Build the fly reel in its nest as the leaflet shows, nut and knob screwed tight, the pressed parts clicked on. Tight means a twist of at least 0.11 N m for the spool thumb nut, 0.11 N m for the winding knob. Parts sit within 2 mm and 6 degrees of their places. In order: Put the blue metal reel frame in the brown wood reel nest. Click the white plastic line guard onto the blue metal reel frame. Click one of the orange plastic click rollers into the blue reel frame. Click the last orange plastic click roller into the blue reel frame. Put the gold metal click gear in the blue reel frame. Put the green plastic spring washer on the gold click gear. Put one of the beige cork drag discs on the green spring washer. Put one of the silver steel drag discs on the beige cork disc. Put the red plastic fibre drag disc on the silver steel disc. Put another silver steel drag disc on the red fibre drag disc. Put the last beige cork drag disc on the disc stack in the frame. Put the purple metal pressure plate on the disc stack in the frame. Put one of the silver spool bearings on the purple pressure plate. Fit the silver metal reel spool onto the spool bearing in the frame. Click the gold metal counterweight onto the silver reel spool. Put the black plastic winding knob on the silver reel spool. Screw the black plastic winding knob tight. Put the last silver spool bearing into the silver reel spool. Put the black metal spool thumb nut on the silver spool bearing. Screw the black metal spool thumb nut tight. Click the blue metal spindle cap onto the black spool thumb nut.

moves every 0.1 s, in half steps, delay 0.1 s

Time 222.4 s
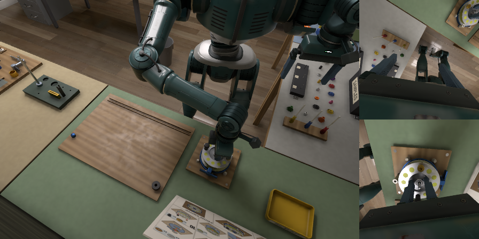C554 R533655326498600498481498402026e476595368 L598604360499600501402499520110e670568369

R470442486
R444458475500496500500
R413488461500494500500
R394514451500490500500
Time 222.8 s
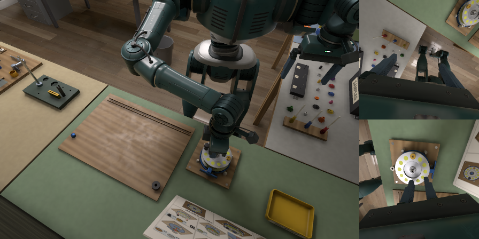C554 R522647320498600498483498401026e470591369 L598604360499600501402499520110e670568369

R389524448500486500500
R385530449500484500500
R387530449500484500500
R393530453500484500500
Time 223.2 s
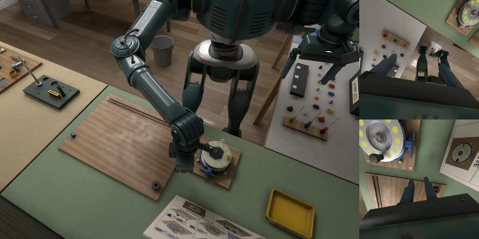C554 R497653308498600498495498400026e463591372 L598604360499600501402499520110e670568369

R409530459500486500500
R432528467498490501500
R458524479498492501500
R480518489
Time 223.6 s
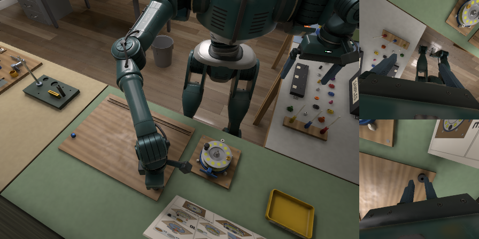C554 R481659301499600498503498400026e465592372 L598604360499600501402499520110e670568369

hold
R499502498
hold
hold
R503518497500500500512
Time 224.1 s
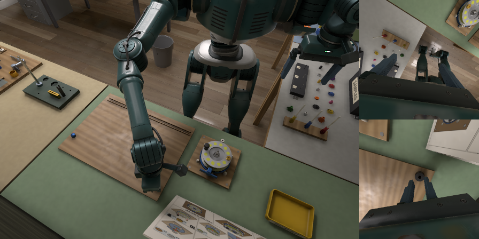C554 R480660300498600498504498400026e466593371 L598604360499600501402499520110e670568369

R505534496
R503538497
R502530499
R500516500
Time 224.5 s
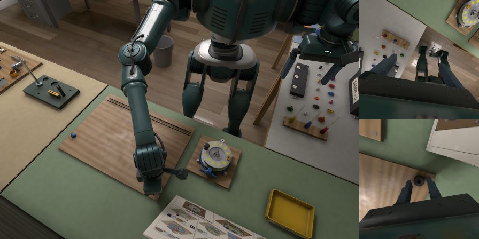C554 R481667300498600498503498400038e469596371 L598604360499600501402499520110e670568369

R500506500
hold
hold
R500500500500500500477
hold
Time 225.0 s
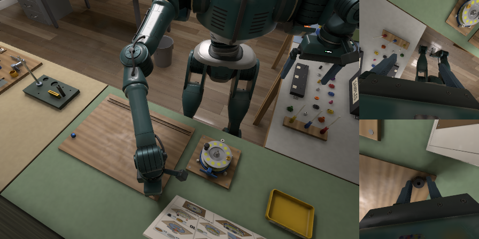C554 R481668300498600498503498400036e470596371 L598604360499600501402499520110e670568369

hold
hold
R503496500500498500500
R517478507500494500500
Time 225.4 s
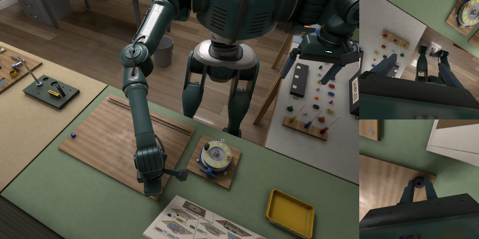C554 R481668300498600498504498400026e470596371 L598604360499600501402499520110e670568369

R532458515500486500500
R559450528500468500500
R586452542500448500500
R606456549500426500500
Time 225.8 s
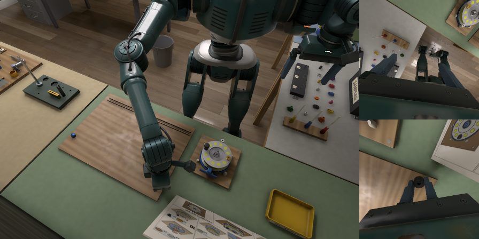C554 R490659304499600497521497402026e464592372 L598604360499600501402499520110e670568369

R612460554502408499500
R614462555503398500500
R615466557501394502500
R605472552500404500500
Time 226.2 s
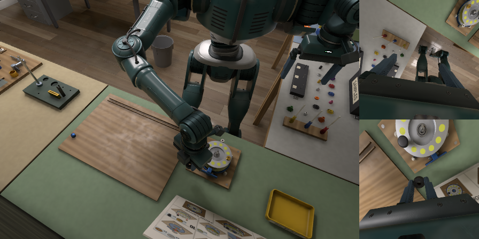C554 R515650313500600497579498439026e468589370 L598604360499600501402499520110e670568369

R589482545502420499500
R560498530502440499500
R536510517500460500500
R518510508500480500500
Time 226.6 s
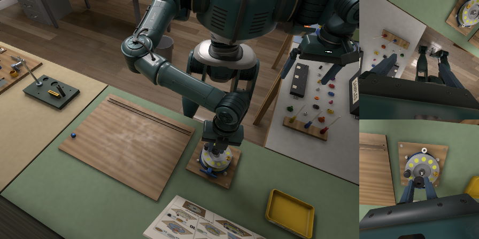C554 R533648320502600498599498490026e474588367 L598604360499600501402499520110e670568369

hold
hold
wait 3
R500502500
R500504500
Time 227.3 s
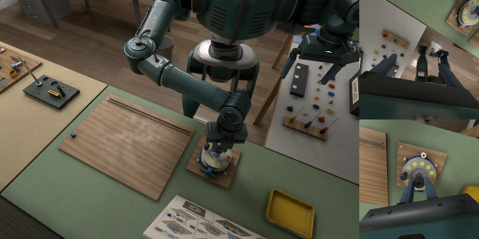C554 R535649321502600498600498495026e475588367 L598604360499600501402499520110e670568369

R500508500
R500510500
R500510500
R500510500
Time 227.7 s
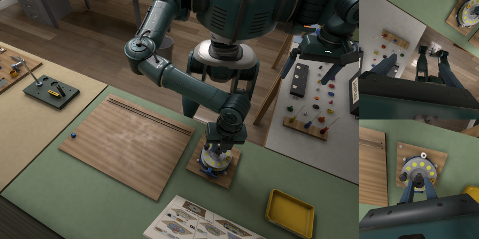C554 R535651321502600498600498495026e475589367 L598604360499600501402499520110e670568369

R500510500
R498510501
R500510500
R500510500
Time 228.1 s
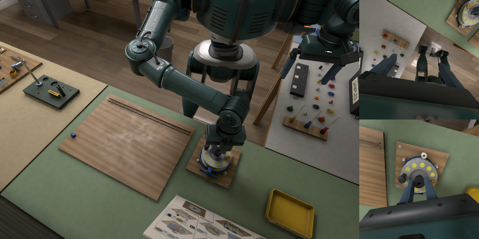C554 R535653321502600498600498495026e475590367 L598604360499600501402499520110e670568369

R500510500
R500512500
R500510500
R503508500
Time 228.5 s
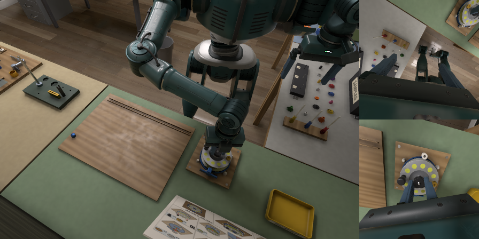C554 R534655321501600498600499495026e475591367 L598604360499600501402499520110e670568369

R500500500
hold
hold
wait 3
R503500500500514500500
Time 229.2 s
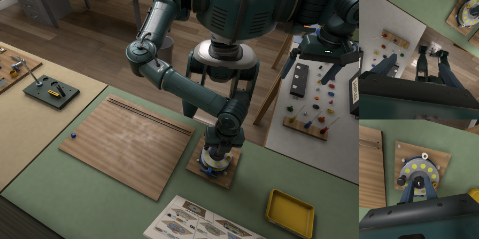C554 R534655321502600498600498495026e475591367 L598604360499600501402499520110e670568369

R503502500502540499500
R503502500500564497500
R503504500499582498500
R503504500499592498500
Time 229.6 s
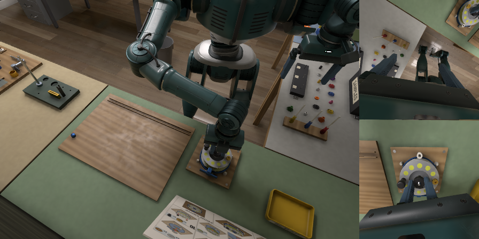C554 R533655321501600497592498461026e475592368 L598604360499600501402499520110e670568369

R503502500499594498500
R503502500499594498500
R503502500499594498500
R503502500499594498500
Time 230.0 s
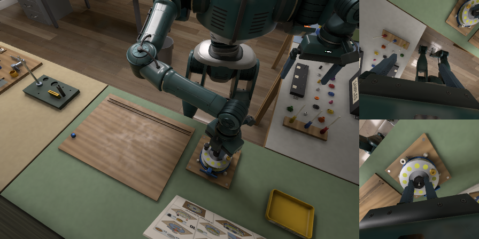C554 R532655324499600497545498411026e475594368 L598604360499600501402499520110e670568369

R503504500499594498500
R503502500499594498500
R503502500499594498500
R501502502500594500500
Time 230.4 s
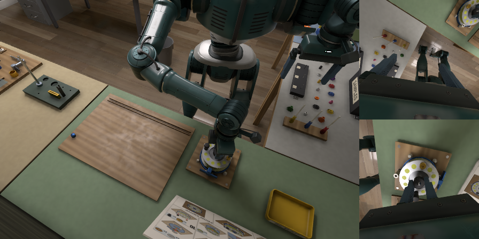C554 R533655326497600498476498403026e476596369 L598604360499600501402499520110e670568369

R501502502500592500500
R501504502499594498500
R503504500499594498500
R501502502500594500500
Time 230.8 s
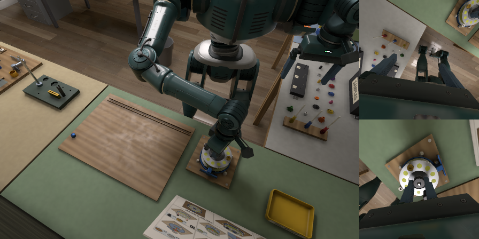C554 R535655327497600500419498442026e476599369 L598604360499600501402499520110e670568369

R501502502500594500500
R501502502500594500500
R503502500500592500500
R503504500500592500500
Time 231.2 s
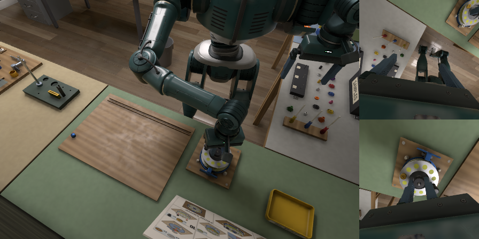C554 R537655327498600502400498508026e476601370 L598604360499600501402499520110e670568369

R503502500500594500500
R503502500500594500500
R503502500500592500500
R503504500500594500500
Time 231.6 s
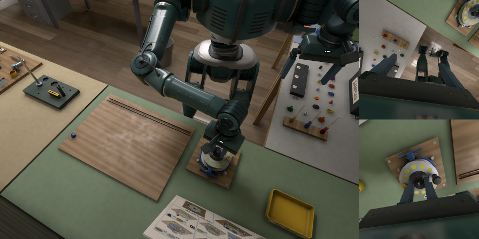C554 R539655326499600503429498571026e477604371 L598604360499600501402499520110e670568369

R503502500500594500500
R503502500500592500500
R503502500499590498500
R503502500499580498500
